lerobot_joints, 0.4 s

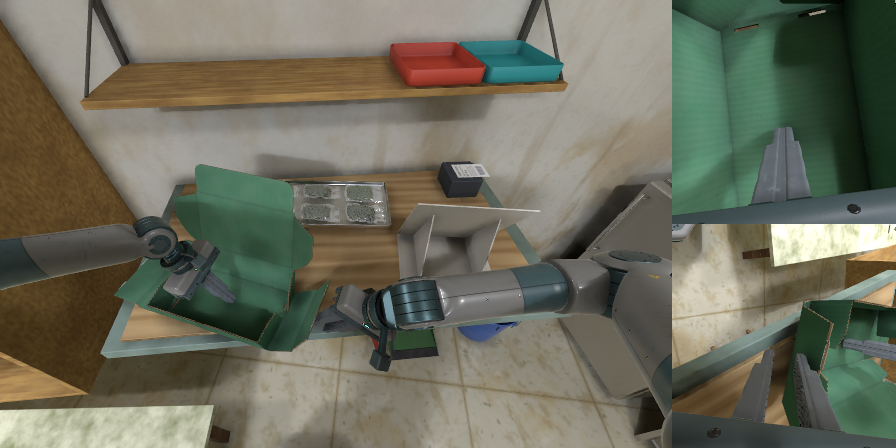R joints 59 36 -95 132 -147 56 -59, 429 28 919, 24 59 -77, 20 74 64, 24. L joints 68 58 -97 105 84 -53 -63, 533 278 850, 3 -33 -94, -95 29 -13, 0. Torso joints 812. Base. Head 0 46. Camera 132 0 1538, 69 0 -72, 0 -100 0
{"right_j1.pos": 59.1, "right_j2.pos": 35.5, "right_j3.pos": -95.3, "right_j4.pos": 132.2, "right_j5.pos": -147.1, "right_j6.pos": 56.5, "right_j7.pos": -58.6, "right_grip.pos": 19, "left_j1.pos": 67.9, "left_j2.pos": 57.7, "left_j3.pos": -97.0, "left_j4.pos": 104.6, "left_j5.pos": 84.2, "left_j6.pos": -53.2, "left_j7.pos": -63.1, "left_grip.pos": 0, "t1.pos": 811.9, "forward.pos": 0.0, "left.pos": 0.0, "turn_left.pos": 0.0, "pan.pos": -0.1, "tilt.pos": 45.9}

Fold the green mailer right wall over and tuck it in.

{"right_j1.pos": 61.4, "right_j2.pos": 30.9, "right_j3.pos": -94.5, "right_j4.pos": 130.3, "right_j5.pos": -144.8, "right_j6.pos": 58.4, "right_j7.pos": -57.0, "right_grip.pos": 31, "left_j1.pos": 66.8, "left_j2.pos": 57.0, "left_j3.pos": -97.4, "left_j4.pos": 103.4, "left_j5.pos": 84.2, "left_j6.pos": -52.2, "left_j7.pos": -63.9, "left_grip.pos": 0, "t1.pos": 813.1, "forward.pos": 0.0, "left.pos": 0.0, "turn_left.pos": 0.0, "pan.pos": -0.1, "tilt.pos": 45.9}
